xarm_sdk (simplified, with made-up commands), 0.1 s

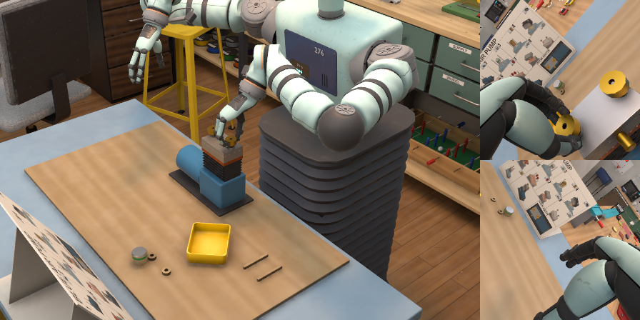R 460 -211 1102, 0 0 -100, 94 34 0, 81, tips 13 -10 103, 18 89 104, 3 90 105. L 401 41 1005, 0 0 -100, -100 2 0, 24, tips 13 -21 105, 18 -58 105, 3 -57 105. Base. Camera 1162 1009 1767, -53 -64 -55, -78 63 1
right.set_servo_cartesian([459.5, -210.5, 1101.6, 179.8, -0.1, 109.8])
right.set_gripper_position(850)
right.move_thumb(12.7, -10.3, 103.3)
right.move_index(17.8, 89.1, 104.2)
right.move_middle(3.4, 89.6, 105.2)
left.set_servo_cartesian([401.1, 40.7, 1005.3, 179.9, 0.0, -91.2])
left.set_gripper_position(255)
left.move_thumb(12.6, -20.6, 104.8)
left.move_index(18.2, -57.9, 105.2)
left.move_middle(3.1, -56.9, 104.8)
base.move(0.0, 0.0, 0.0)

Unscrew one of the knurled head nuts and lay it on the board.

right.set_servo_cartesian([460.0, -208.8, 1101.8, 179.8, 0.0, 109.8])
right.move_thumb(12.6, -10.2, 103.3)
right.move_index(17.8, 89.0, 104.3)
right.move_middle(3.4, 89.4, 105.3)
left.set_servo_cartesian([400.9, 43.0, 1004.7, 179.8, 0.0, -118.7])
left.set_gripper_position(290)
left.move_thumb(12.6, -19.6, 103.8)
left.move_index(18.2, -60.0, 105.3)
left.move_middle(3.1, -60.9, 104.8)
base.move(0.0, -0.1, 0.0)
